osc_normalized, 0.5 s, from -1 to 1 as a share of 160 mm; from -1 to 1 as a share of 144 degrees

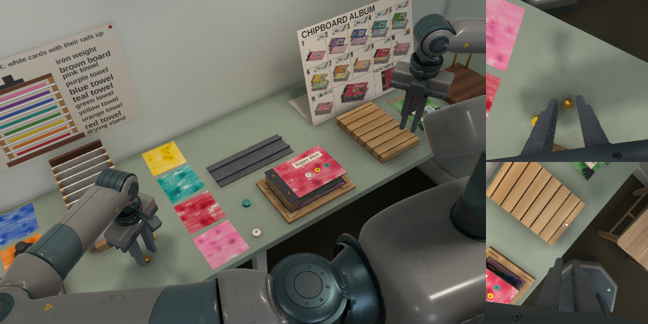R 492 -251 167, -1 1 -100, -74 -67 0, 16. L 460 474 31, 0 0 -100, -70 71 0, 32. Camera -182 380 966, 66 -18 -73, -33 -94 -7

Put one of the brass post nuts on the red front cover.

[0.000, 0.000, 0.000, 0.000, 0.000, 0.000, 0.75, 0.018, 0.022, -0.055, 0.000, 0.000, 0.000, 0.50]
